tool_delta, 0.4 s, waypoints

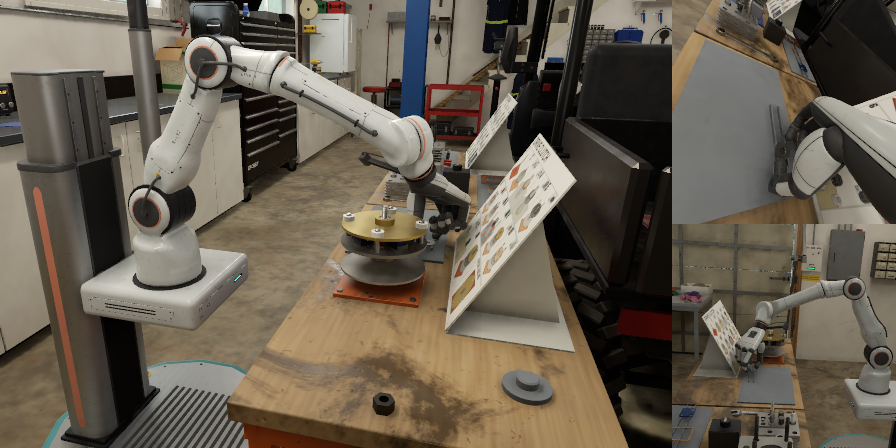R 216 413 1041, 2 100 2, 70 -2 71, 23, tips 24 35 155, 24 98 156, 9 62 105, -14 57 94, -30 56 84. Base. Camera 419, 0 33 94, 100 -1 0

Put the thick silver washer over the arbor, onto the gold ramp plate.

R500500501500500500494t500505500i500495500m500500500r500500500l500500500 B500500500
